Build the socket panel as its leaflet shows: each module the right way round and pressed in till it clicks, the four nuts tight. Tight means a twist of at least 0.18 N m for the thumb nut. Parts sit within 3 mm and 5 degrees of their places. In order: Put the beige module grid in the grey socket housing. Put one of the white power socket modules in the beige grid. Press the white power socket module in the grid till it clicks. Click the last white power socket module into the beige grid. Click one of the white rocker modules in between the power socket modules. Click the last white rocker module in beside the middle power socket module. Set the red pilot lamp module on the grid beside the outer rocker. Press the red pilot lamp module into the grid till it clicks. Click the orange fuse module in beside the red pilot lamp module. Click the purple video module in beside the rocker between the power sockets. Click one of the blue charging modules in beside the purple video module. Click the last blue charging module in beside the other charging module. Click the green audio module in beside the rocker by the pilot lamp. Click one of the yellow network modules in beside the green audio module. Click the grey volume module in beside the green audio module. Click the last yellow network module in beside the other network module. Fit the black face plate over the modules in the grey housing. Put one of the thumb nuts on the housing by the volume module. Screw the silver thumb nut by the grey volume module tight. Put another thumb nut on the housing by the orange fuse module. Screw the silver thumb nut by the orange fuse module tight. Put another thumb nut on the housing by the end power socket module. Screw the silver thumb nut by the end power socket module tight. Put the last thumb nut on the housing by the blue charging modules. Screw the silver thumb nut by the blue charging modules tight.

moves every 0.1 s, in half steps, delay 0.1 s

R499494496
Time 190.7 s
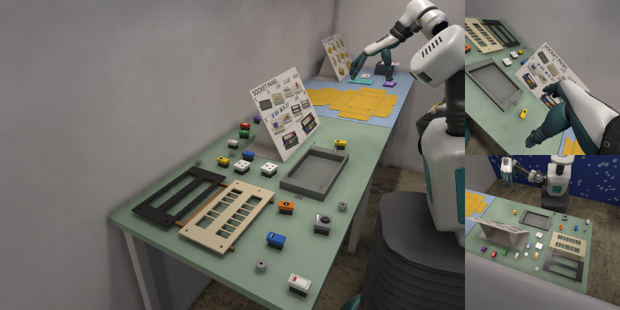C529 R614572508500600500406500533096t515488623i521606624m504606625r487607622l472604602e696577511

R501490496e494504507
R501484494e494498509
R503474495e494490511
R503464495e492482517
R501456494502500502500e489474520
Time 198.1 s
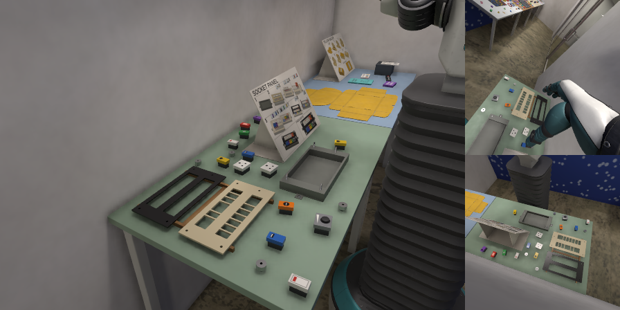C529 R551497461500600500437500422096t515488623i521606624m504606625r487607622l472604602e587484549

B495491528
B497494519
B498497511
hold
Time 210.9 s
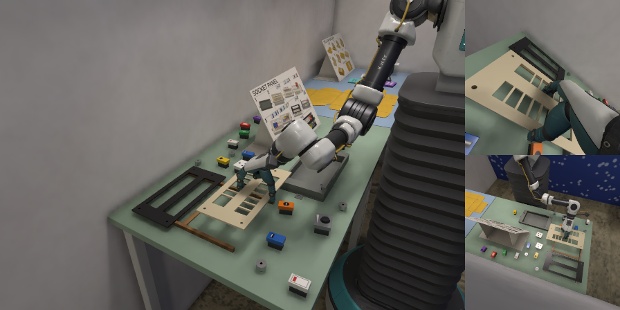C529 R511630426499600500416499555085t515497624i524597625m506598625r490543556l478542551e592592468

R572494524
R572496526500500500500
R570494528
R569494530
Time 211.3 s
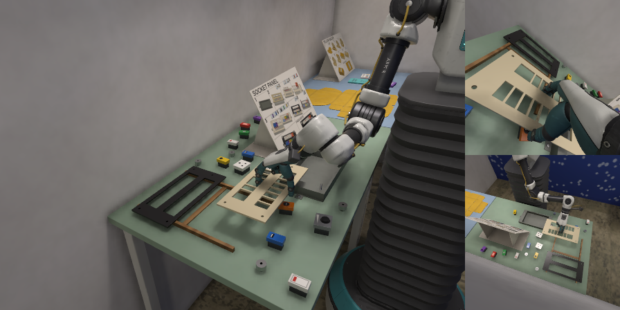C529 R525629431499600499417499555085t515497624i524597625m506598625r490543556l478542551e602597474

R572494528
R568496534
R563498541
R555498549
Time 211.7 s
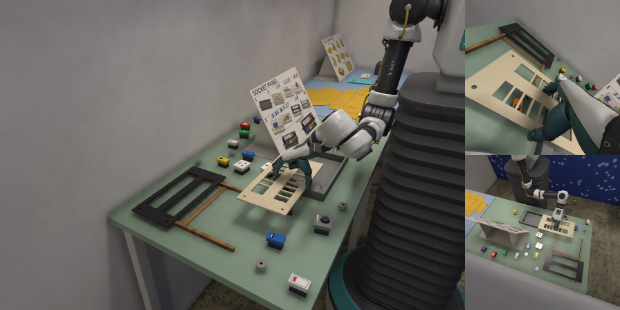C529 R538629437499600499417499555085t515497624i524597625m506598625r490543556l478542551e614600480

R552498552
R549496556
R550496554
R548496552
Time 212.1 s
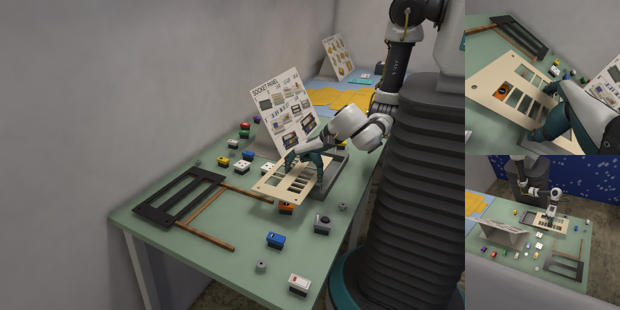C529 R549629447499600499417499555085t515497624i524597625m506598625r490543556l478542551e624601490

R533496534
R515496516500500500500
hold
R500498498
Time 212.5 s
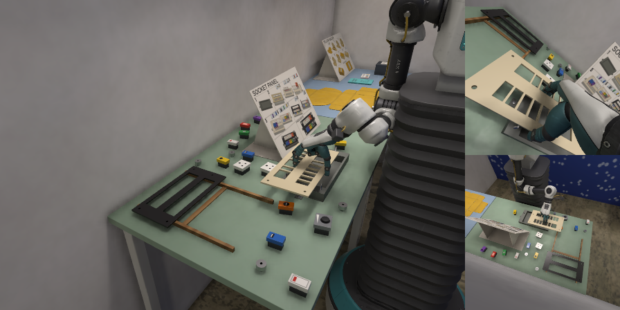C529 R555629455499600499417500555085t515497624i524597625m506598625r490543556l478542551e630600498

hold
hold
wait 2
R501498496
hold
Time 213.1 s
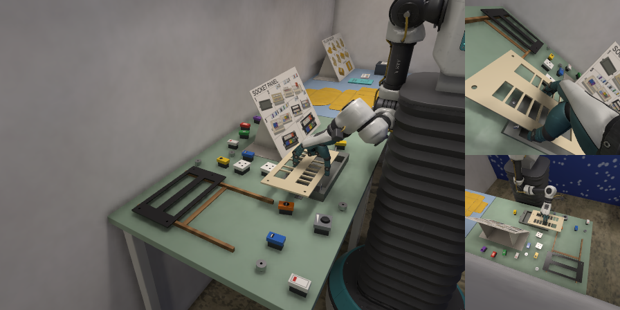C529 R555629455499600499417500555085t515497624i524597625m506598625r490543556l478542551e630600498

R501498496
hold
hold
B498503501
Rt503533499m499483499 B493510503
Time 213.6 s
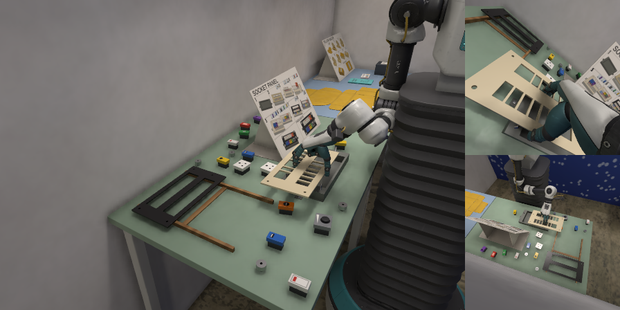C529 R555629454499600499417500555085t515497624i524597625m506598625r490543556l478542551e630600498

B488518504
B487520504
B491515503
hold
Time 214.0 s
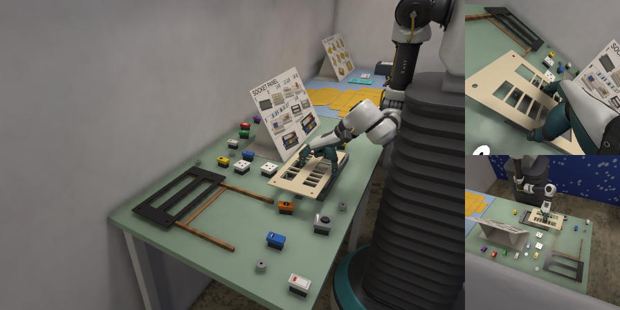C529 R562629453499600499416500554085t516497624i524597625m506597625r490543556l478542551e638600497

Rt500533500i500481502
R486504499
hold
hold
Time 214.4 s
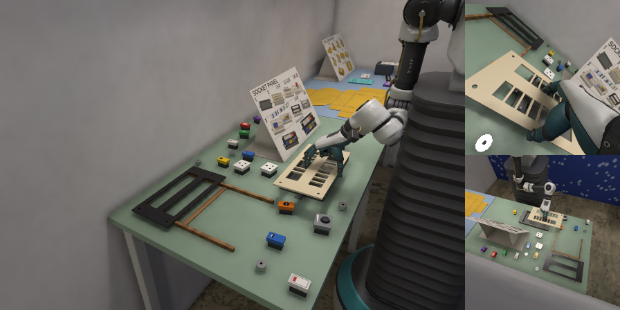C529 R564629453499600499416500554085t516497624i524597625m506597625r490543556l478542551e638600497

hold
hold
hold
hold
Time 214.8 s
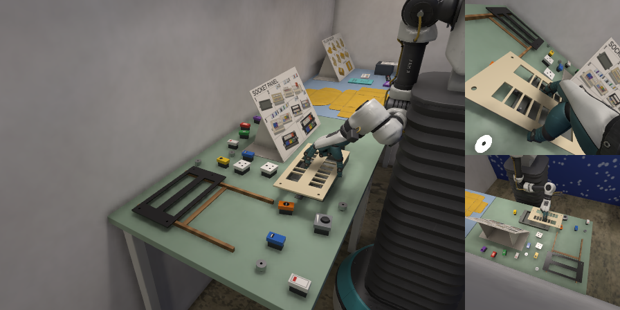C529 R564629453499600499416500554085t515496624i524596626m506597625r490543556l478542551e639600497

R504498509
R510498521
R515498534
R516498540
